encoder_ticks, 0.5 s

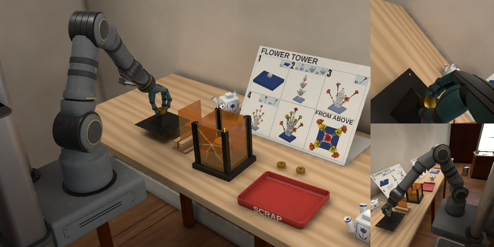R joints -23 22 10 115 -66 25 87, 476 206 94, 0 -4 -100, 100 2 0, 20, tips 13 20 104, 20 52 105, 6 55 105. Torso joints 594. Base. Camera -400 -1030 793, 55 70 -45, 75 -66 -10
1783,2300,2163,3353,1294,2334,3037,20,13,20,104,20,52,105,6,55,105,594,0,0,2048

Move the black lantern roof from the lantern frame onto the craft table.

1720,2384,2094,3347,1137,2300,3223,22,13,19,104,20,54,106,6,56,105,594,0,0,2048
